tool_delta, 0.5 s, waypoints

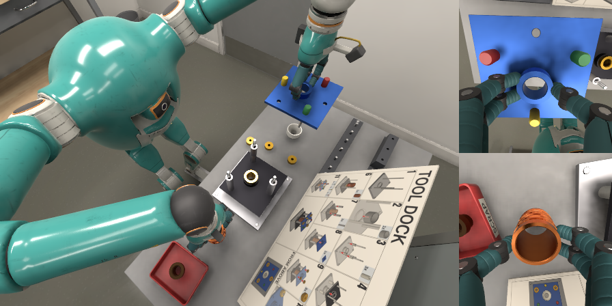R -73 550 73, 1 100 0, 69 -1 73, 45, tips 0 -31 145, 12 32 146, -12 30 146. L 151 376 370, 0 100 0, -61 0 -79, 34, tips 0 26 145, 12 -25 146, -12 -24 146. Base. Camera 634, -5 88 47, 100 6 0

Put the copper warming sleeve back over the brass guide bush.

R501501380500500500485t500536484i500470490m500471490 L499500498500500500486t500460479i500532486m500529488 B500500500
